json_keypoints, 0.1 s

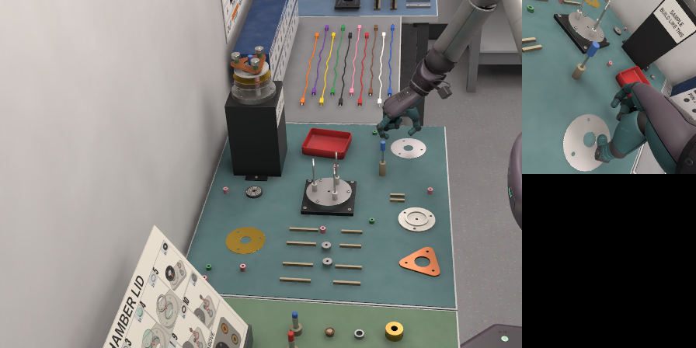R 419 -287 47, 0 0 -100, 91 40 0, 34, tips 16 13 113, 15 80 113, 6 44 74, -10 40 66, -21 39 59. Base. Camera 308 1378 1180, 23 -77 -60, -97 -23 -8
{"arm": {"points": [419.4, -286.8, 167.0, 394.8, -297.7, 47.0, 444.0, -275.9, 47.0], "thumb": [15.9, 13.0, 113.4], "index": [15.4, 80.0, 112.8], "middle": [6.2, 43.7, 74.2], "ring": [-10.1, 40.0, 65.9], "little": [-21.0, 39.5, 59.5]}, "base": [0.0, 0.0, 0.000]}

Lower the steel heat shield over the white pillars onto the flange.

{"arm": {"points": [419.9, -286.7, 157.2, 396.8, -296.9, 37.2, 442.9, -276.6, 37.2], "thumb": [15.9, 16.0, 108.4], "index": [16.4, 76.9, 107.8], "middle": [6.2, 43.7, 75.2], "ring": [-10.1, 40.0, 66.9], "little": [-21.0, 38.5, 59.5]}, "base": [-0.1, 0.0, 0.000]}
